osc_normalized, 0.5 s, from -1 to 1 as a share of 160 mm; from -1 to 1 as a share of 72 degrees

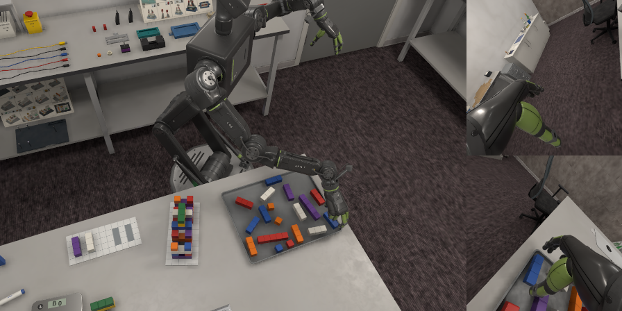R 675 -257 62, 0 0 -100, 82 -57 0, 83, tips 15 -3 125, 24 96 125, 6 96 125, -10 40 66, -21 39 60. L 369 345 366, 0 0 -100, -100 0 0, 96, tips 15 12 123, 21 -106 124, 4 -106 125, -13 -107 122, -28 -104 102. Base. Camera 542 -1142 1469, -21 55 -81, 90 42 6

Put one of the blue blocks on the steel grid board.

[-0.002, -0.007, -0.202, 0.000, 0.000, 0.000, -0.74, 0.000, 0.000, 0.000, 0.000, 0.000, 0.000, 0.000, 0.000, 0.000, 0.000, 0.000, 0.000, 0.000, 0.000, 0.000, 0.001, 0.002, -0.001, 0.000, 0.000, 0.000, -1.00, 0.000, 0.000, 0.000, 0.000, 0.000, 0.000, 0.000, 0.000, 0.000, 0.000, 0.000, 0.000, 0.000, 0.000, 0.000, 0.000, 0.000, 0.000]
